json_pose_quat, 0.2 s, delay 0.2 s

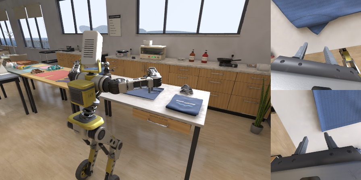R 491 -310 933, -1 0 -100, 100 0 -1, 56. L 434 195 944, 0 0 -100, -43 -90 0, 56. Base. Camera -684 -803 1448, 81 46 -37, 50 -87 1
{"right": {"position": [0.491, -0.310, 0.933], "rotation": [0.001, -0.706, -0.708, 0.003], "gripper": 0.056}, "left": {"position": [0.434, 0.195, 0.944], "rotation": [0.000, -0.976, 0.219, 0.002], "gripper": 0.056}, "base": [0.000, 0.000, 0.000]}

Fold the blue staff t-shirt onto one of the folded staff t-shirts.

{"right": {"position": [0.523, -0.310, 0.899], "rotation": [0.000, -0.706, -0.708, 0.002]}, "left": {"position": [0.455, 0.186, 0.907], "rotation": [-0.003, -0.997, 0.083, -0.001]}}
